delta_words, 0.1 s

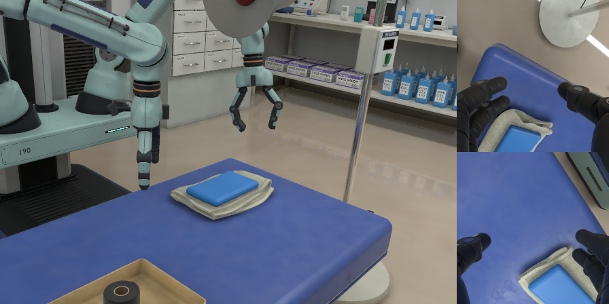R -162 442 1012, 0 100 1, -9 -1 100, 120, tips 0 -72 176, 15 70 178, -15 71 178. L 117 434 1384, 13 98 -13, 98 -15 -12, 70, tips 0 47 176, 15 -45 178, -15 -45 178. Camera 569, 2 36 93, 100 -7 0

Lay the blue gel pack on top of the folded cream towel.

done
